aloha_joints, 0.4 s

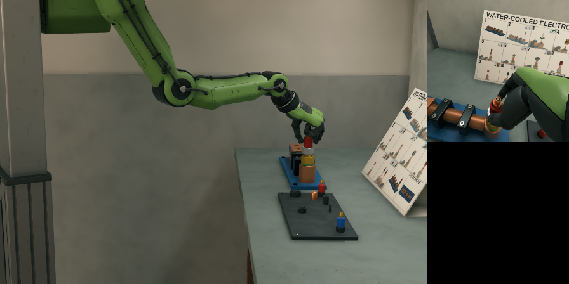R joints 25 2 69 -50 41, 668 -160 136, 23 36 -90, 84 -54 0, 14, tips 15 28 124, 15 69 125, 7 45 63, -11 43 56. Torso joints 914. Base. Camera -486 -1779 560, 45 86 -22, 89 -46 1
[0.445, 0.035, 1.200, -0.880, 0.715, 0.15, 0.015, 0.028, 0.124, 0.015, 0.069, 0.125, 0.007, 0.045, 0.063, -0.011, 0.043, 0.056, 0.914, 0.000, 0.000, 0.000]

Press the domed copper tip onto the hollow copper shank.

[0.442, 0.036, 1.205, -0.882, 0.715, 0.26, 0.015, 0.020, 0.124, 0.015, 0.075, 0.125, 0.007, 0.044, 0.073, -0.010, 0.040, 0.065, 0.914, 0.000, 0.000, -0.001]
